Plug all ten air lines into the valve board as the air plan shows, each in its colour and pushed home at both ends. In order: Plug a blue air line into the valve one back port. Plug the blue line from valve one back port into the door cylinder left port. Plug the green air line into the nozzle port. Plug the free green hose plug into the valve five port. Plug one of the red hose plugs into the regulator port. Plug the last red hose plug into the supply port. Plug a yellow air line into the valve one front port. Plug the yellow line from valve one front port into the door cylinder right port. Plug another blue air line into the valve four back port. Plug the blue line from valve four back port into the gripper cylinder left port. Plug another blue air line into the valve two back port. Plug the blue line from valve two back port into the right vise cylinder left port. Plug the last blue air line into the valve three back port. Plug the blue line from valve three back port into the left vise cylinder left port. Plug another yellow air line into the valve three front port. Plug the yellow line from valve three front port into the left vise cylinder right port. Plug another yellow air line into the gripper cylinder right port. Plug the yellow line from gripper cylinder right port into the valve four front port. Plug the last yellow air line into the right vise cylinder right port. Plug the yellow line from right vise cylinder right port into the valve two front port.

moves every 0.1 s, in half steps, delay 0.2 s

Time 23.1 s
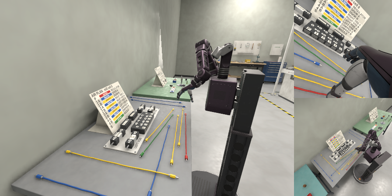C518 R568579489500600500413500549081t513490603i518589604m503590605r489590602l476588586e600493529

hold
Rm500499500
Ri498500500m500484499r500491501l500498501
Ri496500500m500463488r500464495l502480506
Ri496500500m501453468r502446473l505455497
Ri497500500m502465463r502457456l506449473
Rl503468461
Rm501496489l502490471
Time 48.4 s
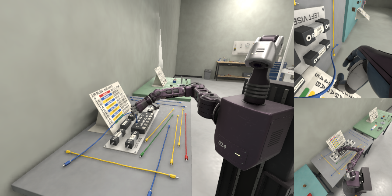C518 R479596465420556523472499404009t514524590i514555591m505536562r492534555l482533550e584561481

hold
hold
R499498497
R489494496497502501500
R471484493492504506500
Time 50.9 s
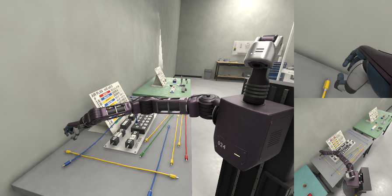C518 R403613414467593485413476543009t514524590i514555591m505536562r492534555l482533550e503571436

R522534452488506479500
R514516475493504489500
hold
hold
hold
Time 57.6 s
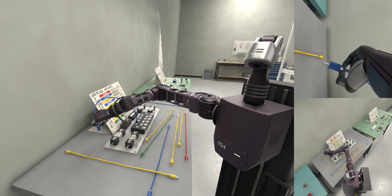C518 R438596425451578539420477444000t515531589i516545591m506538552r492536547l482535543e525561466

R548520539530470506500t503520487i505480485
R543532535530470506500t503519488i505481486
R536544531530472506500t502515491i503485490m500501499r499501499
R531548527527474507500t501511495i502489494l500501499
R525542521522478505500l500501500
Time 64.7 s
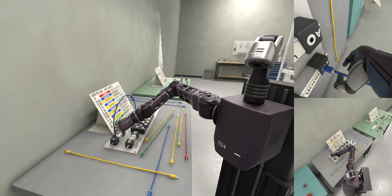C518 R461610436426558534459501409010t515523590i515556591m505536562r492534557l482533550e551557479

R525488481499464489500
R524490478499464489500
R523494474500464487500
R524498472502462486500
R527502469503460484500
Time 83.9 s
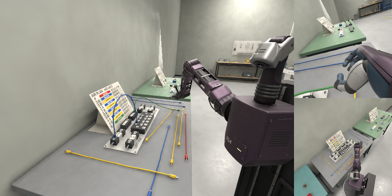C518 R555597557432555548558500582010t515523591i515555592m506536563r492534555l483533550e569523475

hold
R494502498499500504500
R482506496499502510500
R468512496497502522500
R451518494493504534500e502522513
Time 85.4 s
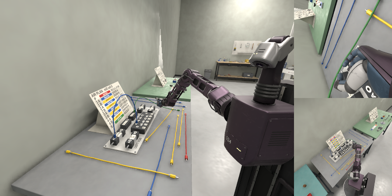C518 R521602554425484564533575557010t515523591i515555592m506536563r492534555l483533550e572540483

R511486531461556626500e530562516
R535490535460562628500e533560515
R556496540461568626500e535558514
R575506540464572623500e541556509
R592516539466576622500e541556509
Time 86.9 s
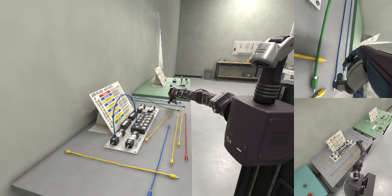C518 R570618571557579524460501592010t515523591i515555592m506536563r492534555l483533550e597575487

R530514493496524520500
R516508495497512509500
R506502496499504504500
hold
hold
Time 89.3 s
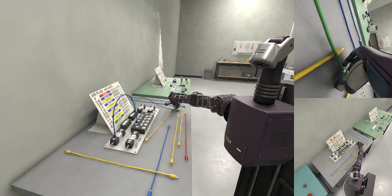C518 R574634567541591496509500600010t515523591i515555592m506536563r492534555l483533550e586579486

Rt500504500i501495500
hold
Rt500504500
Ri500495500
Rt500502500
Ri500496501
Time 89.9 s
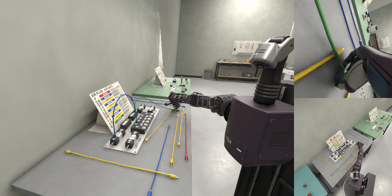C518 R574634567541591497509500600004t514527591i515551591m506536563r492534555l483533550e586579486

Rt500497500i500496500
Rt500499500i500500501
Rt501504498i501497498m500500499r500500499l500500499
Rt501510496i501494496m500500497r500500497l500500498
Rt501511495i502491495
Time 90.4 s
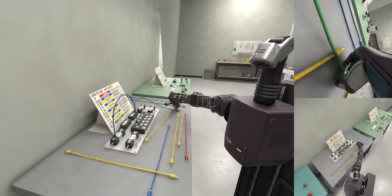C518 R574634567541591497509500600002t514527591i516546592m506536563r492534555l483533550e586579486

R501498496t501507497i501494497m500500497l501500498
Rt500503499i500497499m500500497r500500498l501500498
Rr500500498
Rt500504499m500500497r500500498l500500498
Rr500500498l500500498
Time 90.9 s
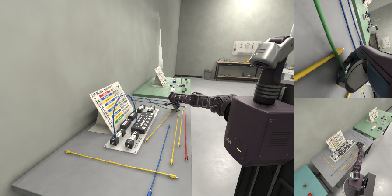C518 R574634567541591497509500600000t515530590i516545590m506536559r492534552l483533547e586579486

hold
Rm500500498r500501498l500501499
R504498495
hold
hold
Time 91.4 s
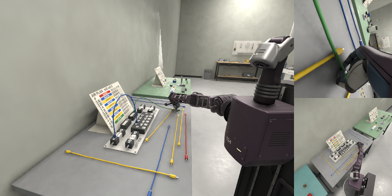C518 R574634567541591497509500600000t514530590i516545591m506537555r492534549l482533545e586579486

Ri501496498m500501499r499501499l500501499
hold
hold
R502494494t501507497i501493497r500501500
R500488494t502511494i502490494
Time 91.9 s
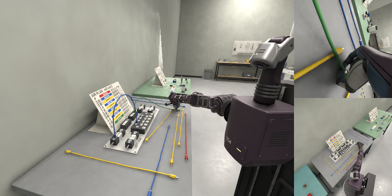C518 R574634567541591497509500600000t514530590i516545591m506537553r491535548l482535544e587579486

R499474497501498503500r500501499
R496462501504498508500t501512494i502490494
R489450507505494516500l500500499
R481444513508490526500
R475440519510488533500m500500499
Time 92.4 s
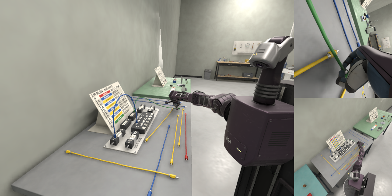C518 R573629567538593498507499600000t515530590i516545591m506538553r492536547l482535543e590577487

R474440523513486538500
R470440522512488540500t502513493i502488493
R466440520512490540500t502516491i502486491
R458440518512492540500t502515491
R449440513512494542500t502513493i502489493
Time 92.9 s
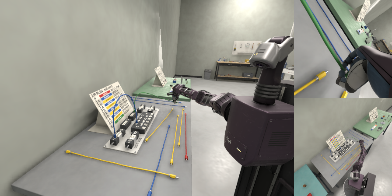C518 R566615573509599509499491600000t515531590i516545591m506537552r492536547l482535543e597576487

R433442499508498540500t501511495i501490495
R420446482505502542500e491498503
R409454462503506541500e501508498
R407468444501508542500t502514492i502487492
R408482428499508542500t502516491i502485490
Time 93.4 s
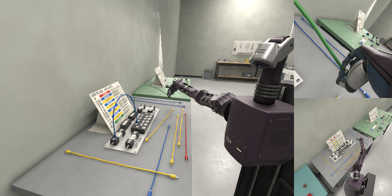C518 R550601574475595516501484599000t515531590i517545591m506537552r492536547l482535543e596576487

R414492417499506542500t503518489i503483488
R421502407497502541500t503520487i504482486
R429510401494498542500t504522485i505480484e517566474
R438518395493492542500t504523484e519570468
R445524393491488541500e518570464
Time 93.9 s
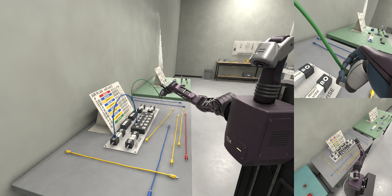C518 R528598556444581517512487598000t515531590i516544591m506537552r492536547l482535543e599586484

R453526394489484539500
R459528400490484537500
R468524418491486528500
R477518442494490519500
R489508469497494509500t503521486i504481486
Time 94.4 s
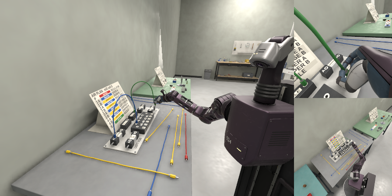C518 R515603531420560505504497600000t515531589i516544590m506537552r492536547l482535543e603603475

R496504486499496504500t503517490i504485490m500501499r500501499l500501500
Rt502512494i502488494l500501499
Rt502511495i502490495
hold
Rm500500501l500500501
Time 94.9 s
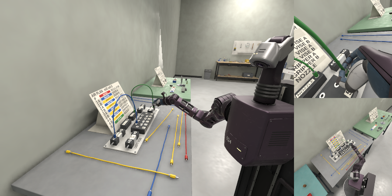C518 R513604525416554501501500600000t514531590i516545591m506538552r492537546l481536542e604608471

hold
R498502499
hold
R498500499r500499500
hold
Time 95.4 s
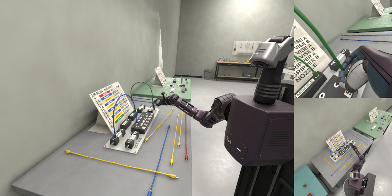C518 R513605526416555501500500600000t514530590i516544591m506538552r492537546l481536543e604608471

hold
hold
hold
hold
hold
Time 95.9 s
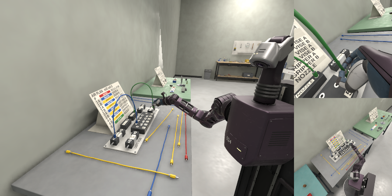C518 R513605526416555501500500600000t514530590i516544591m506538552r492536546l481536543e604608471

hold
hold
hold
hold
hold
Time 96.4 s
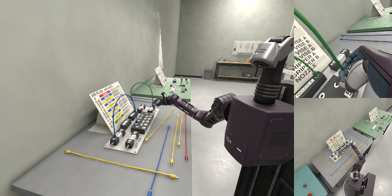C518 R513605526416555501501500600000t514530590i516544591m506538552r492536546l481536543e604608471

hold
hold
hold
hold
hold
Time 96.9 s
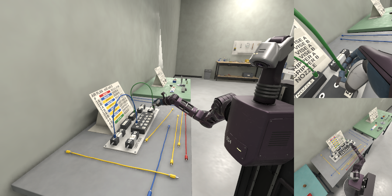C518 R513605526416555501501500600000t514530590i516544591m506538552r492536546l481536543e604608471

hold
hold
hold
hold
hold
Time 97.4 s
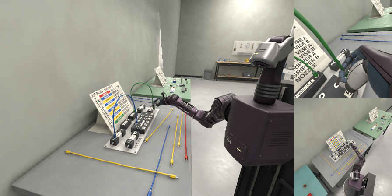C518 R513605526416555501501500600000t514530590i516544591m506538552r492536546l481536543e604608471

R488504498
R473510498
R451518496
R437526494e454498504
R441528495e455498502
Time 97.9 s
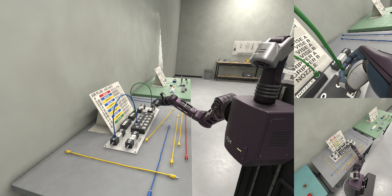C518 R510606526416555501501500600000t514530590i516544591m506538552r492536546l481536543e602608471

R453526495t502515492i503487492e465502499
R474520496t502517490i503485490e478504497
R489512496t502513493i502489493e491504497
R499506497t502512494i502490494e498502499
hold
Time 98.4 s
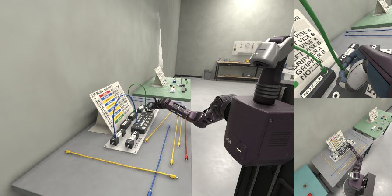C518 R498612525416555501500500600000t514531590i516544591m506538552r492536546l481536543e593609471

hold
hold
R501500496
R501504496
R501508496
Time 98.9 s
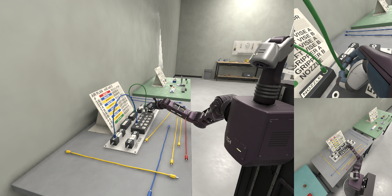C518 R498613525416555501500500600000t514530590i516544591m506538552r492536546l481536543e593609471

R501508496
R501506498
hold
R502502501
R505502504
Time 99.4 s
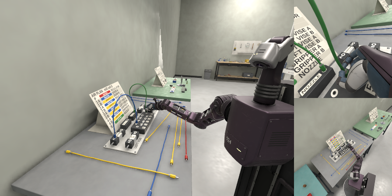C518 R499614525416555501500500600000t514530590i516545591m506538552r492536546l481536543e593610470

R508500507
R508500507498502499500t502514492i502487492
R507504504t503517490i503485490
R504506501t503519488i504484488
Rt503521487i504482487
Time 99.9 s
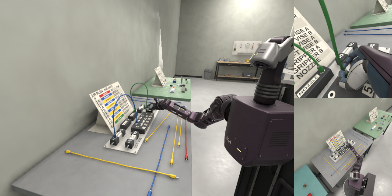C518 R500614526416555501501500600000t515530590i516544591m506538552r492536546l481536543e594610470

Rt504523485i505481485
R498504499500500500500t504523484i505480484
hold
Ri505480485
R501504498
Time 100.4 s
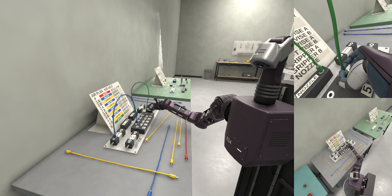C518 R500615526416554501501500600000t515531589i516544590m506538552r492536546l481536543e594610470

hold
hold
hold
R499506497
R497510495t504524483i505479483
R497514495t504525483i505478483
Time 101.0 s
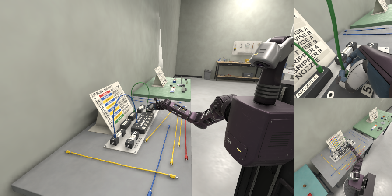C518 R500615526416554501501500600000t515531589i516544590m506538552r492536546l481536543e594610470

R499520497
R498524499
R499524497
hold
hold
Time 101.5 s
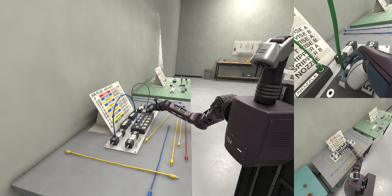C518 R500616526416554501501500600000t515532589i516544589m506538552r492536546l481536543e594611469

hold
R500520500
R499522502
hold
R497526501
R498528499
